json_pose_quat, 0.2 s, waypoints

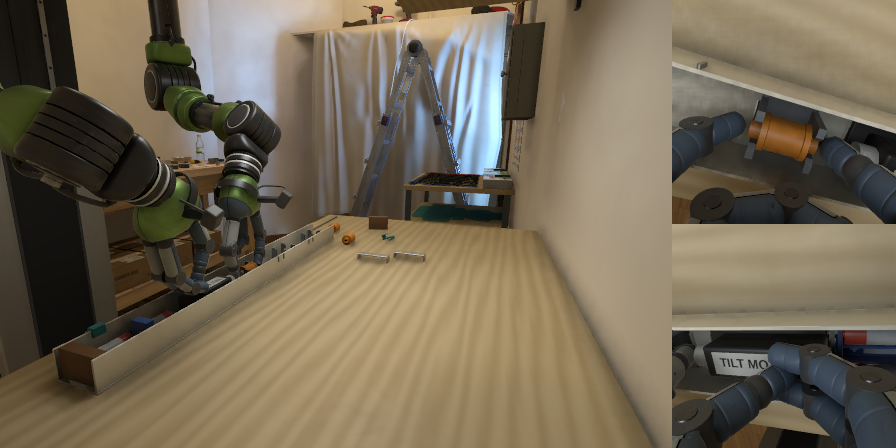R 415 -110 49, 0 30 -95, 0 -95 -30, 0, tips 0 0 142, 12 -1 144, -12 -1 144. L 406 14 33, 0 -1 -100, 22 -97 1, 20, tips 0 31 146, 12 -32 147, -12 22 98. Base. Camera 781 -494 246, -37 90 -22, 93 38 0
{"right": {"position": [0.415, -0.110, 0.049], "rotation": [0.150, -0.989, 0.000, 0.001], "gripper": 0.000, "thumb": [0.000, 0.000, 0.142], "index": [0.012, -0.001, 0.144], "middle": [-0.012, -0.001, 0.144]}, "left": {"position": [0.406, 0.014, 0.033], "rotation": [0.003, 0.994, 0.113, 0.002], "gripper": 0.020, "thumb": [0.000, 0.031, 0.146], "index": [0.012, -0.032, 0.147], "middle": [-0.012, 0.022, 0.098]}, "base": [0.000, 0.000, 0.000]}

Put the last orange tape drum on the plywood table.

{"right": {"position": [0.414, -0.110, 0.040], "rotation": [0.147, -0.989, 0.001, 0.003], "thumb": [0.000, 0.018, 0.131], "index": [0.012, -0.014, 0.137], "middle": [-0.012, -0.015, 0.137]}, "left": {"position": [0.407, 0.013, 0.033], "rotation": [0.001, 0.994, 0.113, 0.002], "gripper": 0.013, "thumb": [0.000, 0.027, 0.146], "index": [0.012, -0.027, 0.147], "middle": [-0.012, 0.021, 0.098]}}
